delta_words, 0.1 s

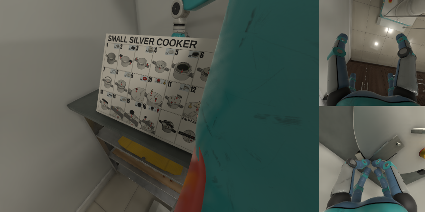R 96 164 650, 0 100 0, -91 0 42, 18, tips 0 -15 122, 10 0 123, 0 16 122, -10 0 123. L -344 141 -231, 0 100 0, 87 0 50, 126, tips 0 73 123, 73 0 123, 0 -73 123, -73 0 123. Base. Head -60 38. Camera 295, 0 62 79, 100 0 0

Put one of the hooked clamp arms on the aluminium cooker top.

R left 1 up 1 near 2 close 15t501513493i484500491m505481489r518500489 L right 0 B500500500 E501500
